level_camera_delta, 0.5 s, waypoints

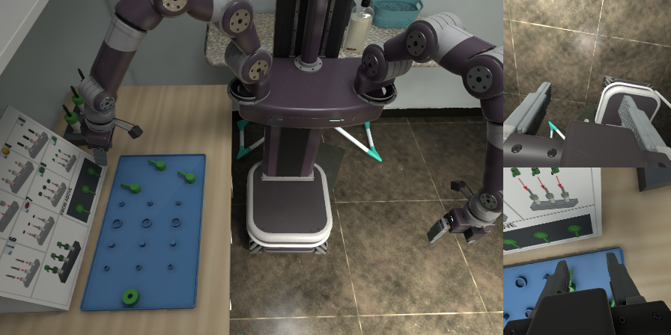R -404 721 571, -28 96 0, -2 -1 100, 52. L 557 855 385, 0 100 0, -100 0 1, 94. Base. Camera 1633, 0 81 59, 100 -1 0

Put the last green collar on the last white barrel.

R549522355499425498500 L500500500500500500500 B500500500
